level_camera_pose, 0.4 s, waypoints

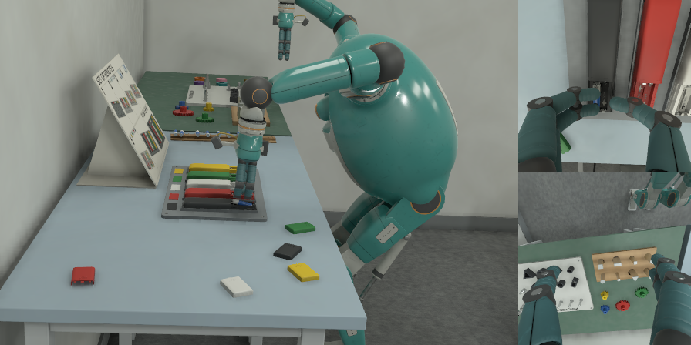R 106 307 2512, 0 100 0, -2 0 -100, 126, tips 0 -75 146, 12 74 147, -12 74 147. L -11 499 1456, -9 100 -1, -6 0 100, 12, tips 0 15 130, 12 -14 131, -12 -14 130. Base. Camera 537, 2 29 96, 100 -6 0
R527577878500600500498500400126t500500500i500500500m500500500 L497625614491600499494500600012t500500500i500500500m500500500 B500500500

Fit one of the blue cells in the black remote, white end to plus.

L498628615500600500494500600012
